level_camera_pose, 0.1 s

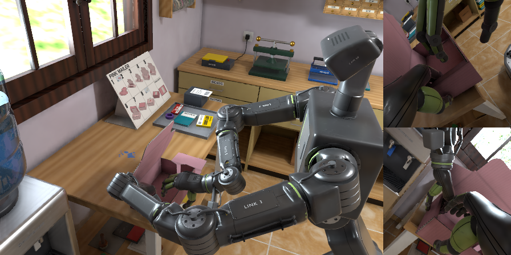R -18 731 749, -36 91 20, -87 -41 28, 64, tips 15 7 124, 21 86 125, 4 87 125, -12 88 121, -27 89 109. L -112 793 757, 1 100 4, -39 4 -92, 5, tips 15 -45 122, 21 -65 124, 4 -65 124, -13 -67 121, -27 -68 109. Base. Camera 1644, 3 52 86, 100 -5 0
R496683437464591520413459528064t500500500i500500500m500500500r500500500l500500500 L472698439501600504461504408005t500500500i500500500m500500500r500500500l500500500 B500500500

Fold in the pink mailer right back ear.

R493684435463591520413459528064i500499501l500499500 L472698439501600503461503408000t501491496i500507498m500505498
